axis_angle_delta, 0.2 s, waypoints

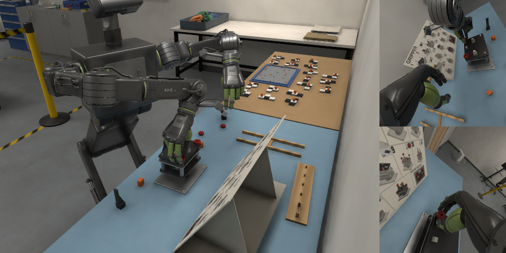R 435 2 130, 0 0 -100, 34 -94 0, 17, tips 15 31 124, 24 63 125, 6 63 125, -10 43 56, -22 42 51. L 365 271 215, 1 0 -100, -80 60 -1, 30, tips 16 -24 124, 23 -69 126, 6 -69 126, -9 -40 66, -21 -39 60. Base. Camera 1053 -429 673, -69 52 -50, 61 79 -2

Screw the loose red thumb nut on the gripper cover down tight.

right position: 0.0 0.0 0.0; rotation: -0.25 0.49 0.83 0.2; gripper: 1.5; thumb: 0.0 -0.1 0.0; index: 0.0 0.1 0.0; middle: 0.0 0.1 0.0; ring: 0.0 0.0 0.0; little: 0.1 -0.1 0.1
left position: 0.0 0.0 0.0; gripper: 2.9; thumb: 0.0 -0.1 0.0; index: 0.0 0.0 0.0; middle: 0.0 0.0 0.0; ring: 0.0 0.1 -0.1; little: 0.0 0.0 -0.1
base: 0.0 0.0 0.0
